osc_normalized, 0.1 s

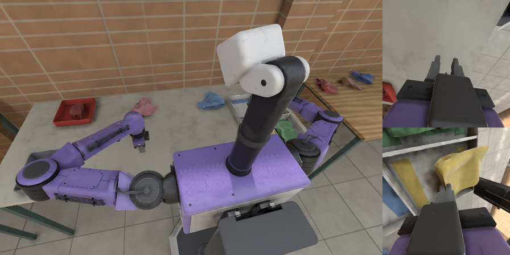R 435 -412 887, -45 1 -89, -89 2 45, 4. L 398 292 919, 8 1 -100, -100 3 -8, 30. Base. Camera -143 189 1667, 63 -17 -76, -23 -97 3

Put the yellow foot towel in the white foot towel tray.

[0.035, -0.002, -0.034, 0.001, 0.025, -0.001, 1.00, 0.000, 0.000, 0.000, 0.000, 0.000, 0.000, 0.36, 0.000, 0.000, 0.000]
